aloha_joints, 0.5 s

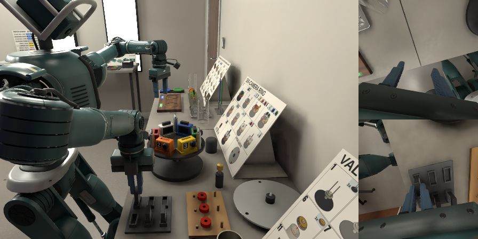R joints 107 56 -124 137 -98 70 -9, 301 -203 64, 0 0 -100, 100 -1 0, 10. L joints 134 76 -125 124 -77 92 14, 349 330 197, 0 0 -100, -51 -86 0, 62. Torso joints 410. Base. Camera 424 -774 505, 1 93 -37, 100 -2 -2
[2.345, 1.333, -2.174, 2.158, -1.344, 1.606, 0.244, 0.57, 1.861, 0.974, -2.159, 2.397, -1.718, 1.218, -0.160, 0.09, 0.410, 0.000, 0.000, 0.000]

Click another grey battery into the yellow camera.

[2.343, 1.334, -2.176, 2.160, -1.348, 1.602, 0.244, 0.57, 2.017, 0.748, -1.959, 2.177, -1.345, 1.331, 0.232, 0.00, 0.412, 0.000, 0.000, 0.000]
